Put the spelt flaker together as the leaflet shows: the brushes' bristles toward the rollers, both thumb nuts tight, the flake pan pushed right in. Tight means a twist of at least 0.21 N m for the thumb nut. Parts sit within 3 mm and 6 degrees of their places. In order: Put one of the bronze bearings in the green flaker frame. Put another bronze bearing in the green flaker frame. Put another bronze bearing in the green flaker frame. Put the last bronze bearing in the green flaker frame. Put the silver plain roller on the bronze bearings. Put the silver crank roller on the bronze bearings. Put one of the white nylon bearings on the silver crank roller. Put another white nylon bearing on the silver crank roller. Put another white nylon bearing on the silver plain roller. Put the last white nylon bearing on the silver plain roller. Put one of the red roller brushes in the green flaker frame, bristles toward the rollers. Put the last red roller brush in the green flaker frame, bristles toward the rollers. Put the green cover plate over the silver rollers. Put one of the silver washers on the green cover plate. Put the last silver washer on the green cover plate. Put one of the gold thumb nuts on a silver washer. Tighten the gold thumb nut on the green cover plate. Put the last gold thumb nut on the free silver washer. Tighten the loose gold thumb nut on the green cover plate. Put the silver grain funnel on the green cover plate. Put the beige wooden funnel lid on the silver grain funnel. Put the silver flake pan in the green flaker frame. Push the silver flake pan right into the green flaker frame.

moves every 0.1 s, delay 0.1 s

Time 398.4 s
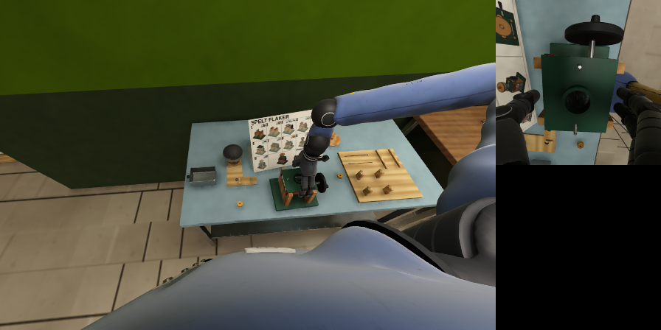C557 R558682352500600500512500401134t500420677i515577679m485577679e656553344

hold
R499498499
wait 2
R499495498
R499491498
R499486499
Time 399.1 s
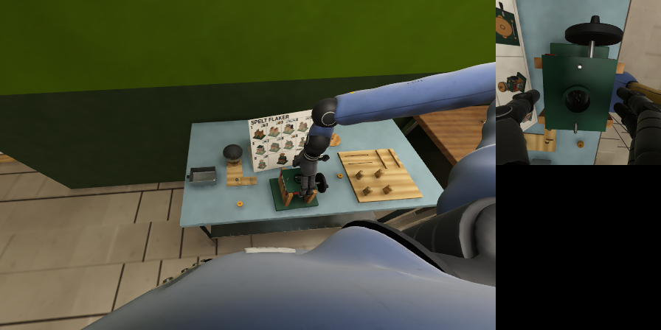C557 R558681352500600500512500401134t500420677i515577679m485577679e656553344

R499482499
R499477499
R498474499500501499500i500501500m500502500
R494477499500504499500
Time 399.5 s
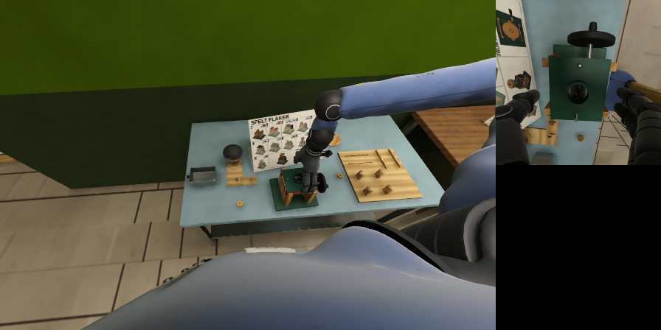C557 R558673352500600500512500401134t500420677i515577679m485577679e657550343

R489482501500507499500t500499500i500502500m500502500
R483489502500512500500e489493513
R478496502500515500500t500498500i500502500m500502500
R476499502500516500500
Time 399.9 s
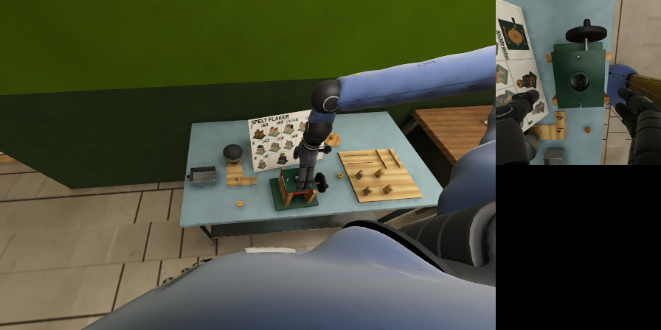C557 R553666353500600500498500400137t500419677i515579678m485579679e654545347

R477499502500516500500t500498500i500502500m500502500
R478499502500517500500
R477498502500517500500t500498500i500503500m500502500e481499516
R476498502500516500500
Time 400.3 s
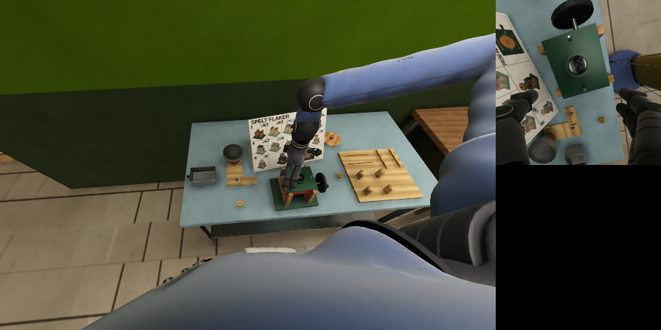C557 R543666355500600500473500404142t500417677i515581678m485581678e645546355

R477499502500516500500t500498500i500502500m500502500
R478500502500516500500e477487516
R477499502500517500500t500498500i500502500m500502500e477485516
R476498503500516500500e480496513
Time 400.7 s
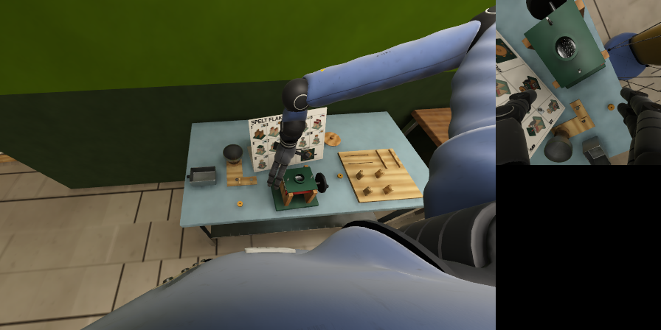C557 R534667356501600500450500413146t500415677i515584678m485584678e633543364

R476499502500516500500t500498500i500502500m500502500e484503511
R478501503501516500500e483504511
R479504504501517500500t500498500i500501500m500502500
R479509505500517501500i500501500m500501500
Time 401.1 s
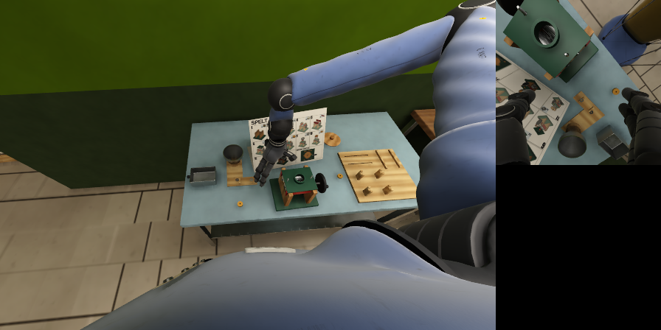C557 R524669358501600500430501428151t500413677i515586678m485586678e623544370

R480512505500516501500t500499500i500501500m500501500
R481511506501516500500t500499500i500501500e484509509
R481511506501517500500t500499500i500501500m500501500e483508508
R481510506500517500500t500499500i500501500m500501500
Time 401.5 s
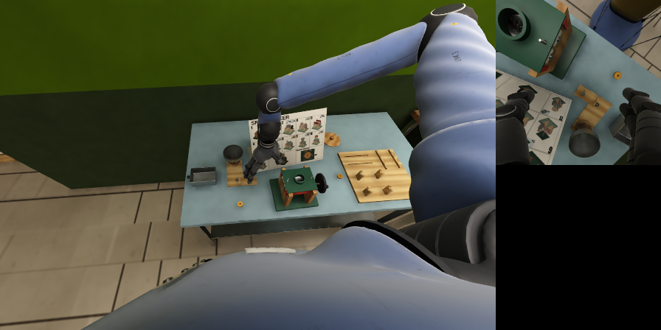C557 R516673361501600500414501448152t500411676i515588678m485587678e615546375

R481509505500516500500t500499500i500502500m500502500
R482512505500515500500t500499500i500501500
R482511505501515500500t500499500i500501500
R484509505501514500500t500499500
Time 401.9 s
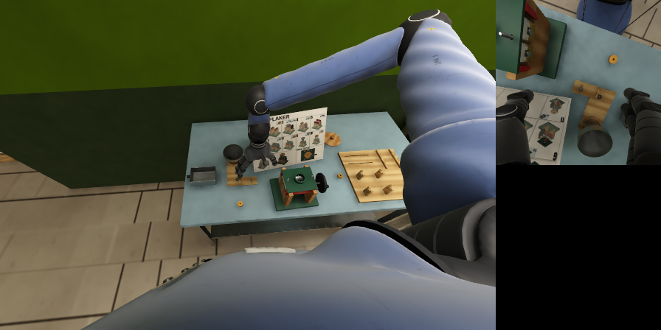C557 R509678364501600499404501471152t500409676i515590678m485590678e607551379

R486508504501512501500t500499500i500501500m500501500
R489506503500509501500
R491505502500508500500
R492503501501506500500
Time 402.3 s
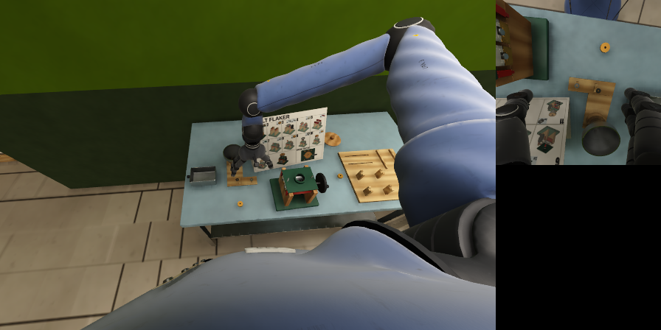C557 R503682366500600499401500487152t500408676i515591678m485591678e602555380

R494502500501504500500
R496500499e500500500
Re502498500
hold
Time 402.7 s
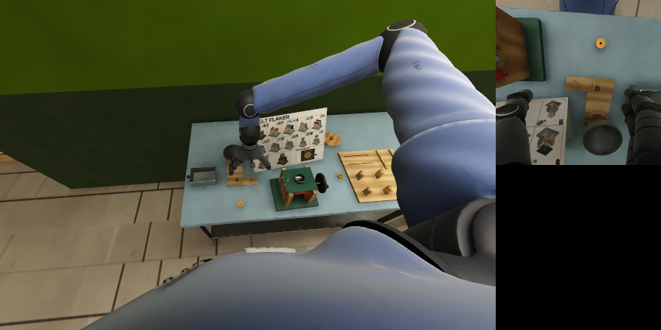C557 R501683367500600500400500493152t500408676i515591678m485591678e599557381

hold
hold
hold
hold
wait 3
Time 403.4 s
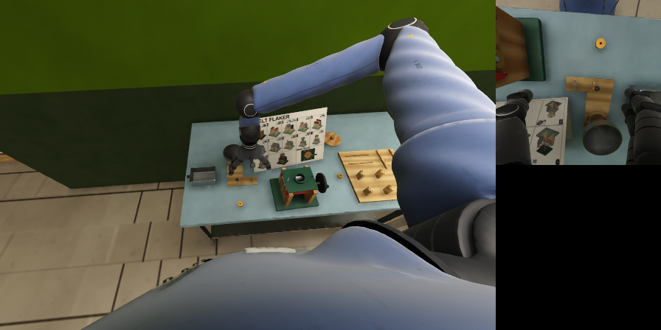C557 R501683367500600500400500492152t500408676i515591678m485591678e599556381

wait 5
R500502499t500502501i500498501m500498501
R500505500t500506503i500495502m500495502
R500508500t500508500i500492500m500492500
R501510501t500504500i500499500m500499500
R501514501t500503501i500498501m500498501
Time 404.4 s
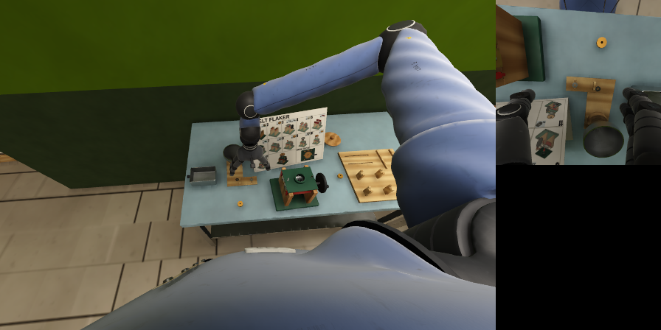C557 R502685367500600500400500492150t500413678i515586679m485586679e599557381

R501516502t500502499i500496499m500497499
R502517503t500509499i500490499m500490499
R502518503i500491498
R501517501t500508499i500490499m500491499e503510498
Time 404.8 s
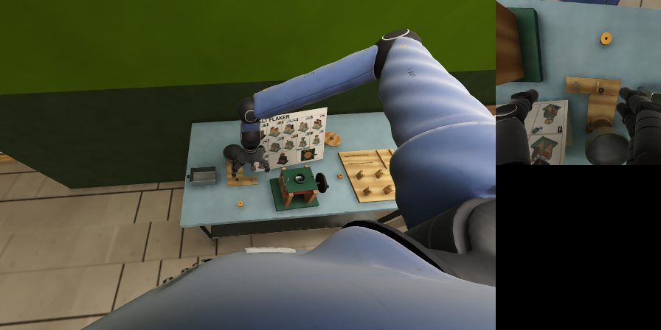C557 R503692369501600500400501492139t500419678i515580679m485580679e599562381

R501517501t500506500i500488500m500489500e503509498
R501516501t500506500i500487500m500488500e504510498
R501514501t500506500i500487500m500488500e504510497
R501512502t500506500i500488500m500488500e504508498
